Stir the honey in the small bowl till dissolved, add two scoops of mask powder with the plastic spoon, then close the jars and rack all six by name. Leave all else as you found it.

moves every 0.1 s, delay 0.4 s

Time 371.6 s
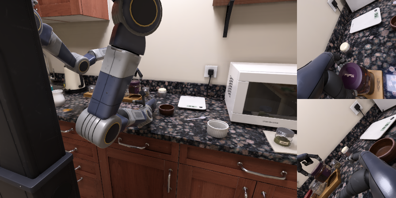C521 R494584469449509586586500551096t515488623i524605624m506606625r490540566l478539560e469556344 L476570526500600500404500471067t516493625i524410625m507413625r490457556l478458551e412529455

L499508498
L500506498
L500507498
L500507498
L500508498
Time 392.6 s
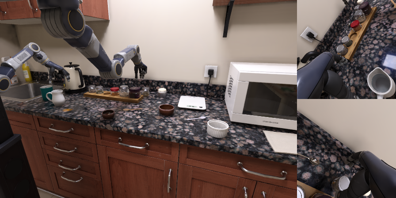C521 R488571545499600500535500594075t515501624i524592625m506592625r490540566l479539560e457535447 L349566517500600497419499441095t515509624i524399625m506398625r490460566l479461560e315549438

R500499498501500499500
hold
hold
R500508498t500498500i500503500m500502500
R501517496
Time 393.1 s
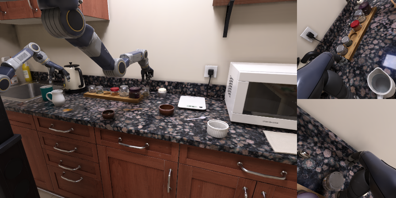C521 R495575545500600500534500594075t515501624i524592625m506592625r490540566l479539560e460534447 L349566517500600497419499441095t515509624i524399625m506398625r490460566l479461560e315549438

R500521496i500502500m500502500
R499520497
R498519498
R499515499
R499508499
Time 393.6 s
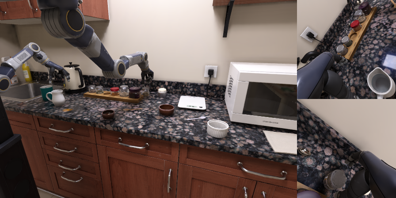C521 R496581544500600500534500594079t515499624i524594625m506594625r490540566l479539560e459535446 L349566517500600497419499441095t515509624i524399625m506398625r490460566l479461560e315549438

hold
hold
hold
R500499498
Rt500504500i500496500m500496500
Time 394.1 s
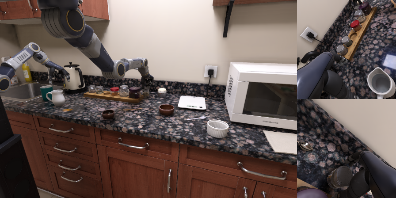C521 R496589544500600500534500594080t515499624i524594625m506594625r490540566l479539560e459536446 L349566517500600497419499441095t515509624i524399625m506398625r490460566l479461560e315549438

Rt500512500i500488500m500488500
Rt500512500i500488500m500488500
Rt500511500i500489500m500488500
Rt500510500i500488500m500488500
Rt500510500i500488500m500488500
